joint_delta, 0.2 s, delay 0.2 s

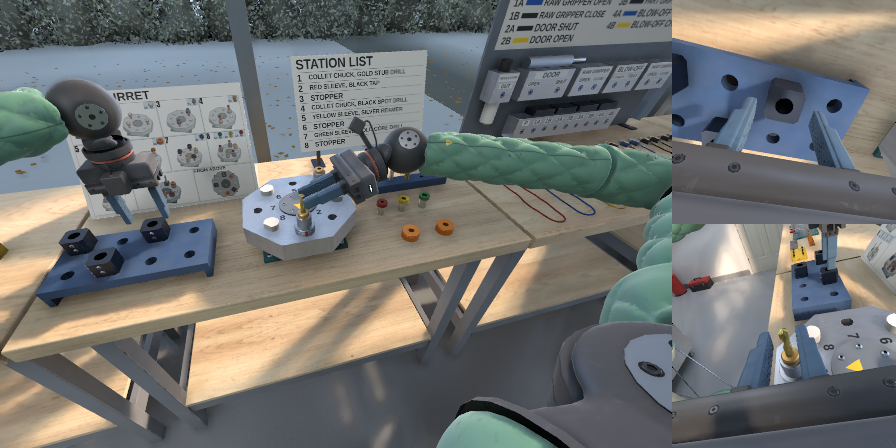R joints 71 77 -71 135 -39 34 122, 547 -164 157, 7 95 -29, 100 -7 0, 26. L joints 98 44 -91 113 97 -91 60, 698 134 102, 0 0 -100, -16 -99 0, 58. Torso joints 490. Base. Camera 137 -37 458, 69 -31 -65, -41 -91 0

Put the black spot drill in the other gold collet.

R532494538442557703454500 L500500500499500500500500 B500500500
